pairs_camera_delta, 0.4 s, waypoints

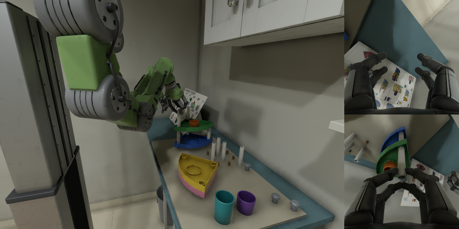R 45 -26 906, 33 71 62, -77 -18 62, 10, tips 19 -12 146, 18 14 146, -18 5 143, -18 -5 143. L -89 -35 1171, 12 88 45, -84 -16 53, 66, tips 18 41 147, 18 -41 147, -18 -41 147, -18 41 147. Base. Camera 478, 0 -96 -29

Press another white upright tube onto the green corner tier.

R: position x=+1 y=+9 z=+3 grip=-10 thumb thumb_x=+0 thumb_y=+24 thumb_z=-13 index index_x=+0 index_y=-36 index_z=-22 middle middle_x=+0 middle_y=-27 middle_z=-17 ring ring_x=+0 ring_y=+28 ring_z=-18 | L: position x=+0 y=+0 z=+0 thumb thumb_x=+0 thumb_y=+0 thumb_z=+0 index index_x=+0 index_y=+0 index_z=+0 middle middle_x=+0 middle_y=+0 middle_z=+0 ring ring_x=+0 ring_y=+0 ring_z=+0 | base forward=+0 left=+0 turn_left=+0.0
